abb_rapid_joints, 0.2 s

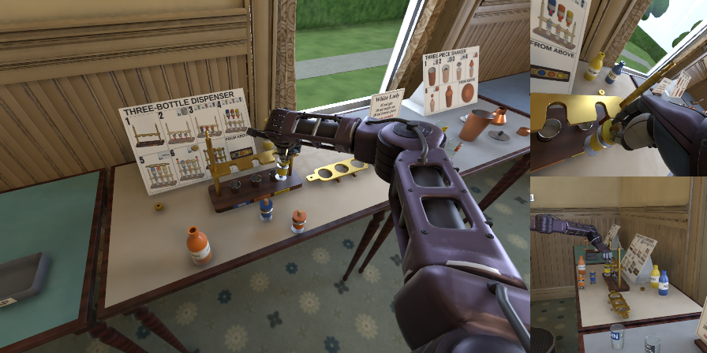R joints 89 44 -102 76 54 -72 90, 627 -306 160, 4 3 -100, 68 -74 1, 5, tips 12 37 103, 19 58 107, 3 51 106, -8 34 56, -18 33 50. Torso joints 648. Base. Head -23 43. Camera 127 -36 614, 67 -28 -68, -39 -92 0
MoveAbsJ [89.3,43.8,-101.8,75.7,54.2,-71.6,90.4], vmax, fine, tool0;
g_MoveTo 4.9;
Set_thumb [12.4,37.2,103.2];
Set_index [18.9,57.9,106.9];
Set_middle [3.1,51.4,106.0];
Set_ring [-8.2,33.8,55.7];
Set_little [-17.9,32.8,50.4];
Set_torso [648.0];
Set_base [0.0,0.0,0.0];
Set_head [-22.8,43.1];

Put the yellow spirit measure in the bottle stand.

MoveAbsJ [88.5,42.2,-101.9,71.8,54.4,-70.3,89.4], vmax, fine, tool0;
g_MoveTo 0.0;
Set_thumb [11.3,45.7,99.5];
Set_index [18.5,53.1,106.2];
Set_middle [3.7,46.5,104.1];
Set_ring [-8.2,33.1,55.1];
Set_little [-17.3,32.8,50.0];
Set_torso [650.3];
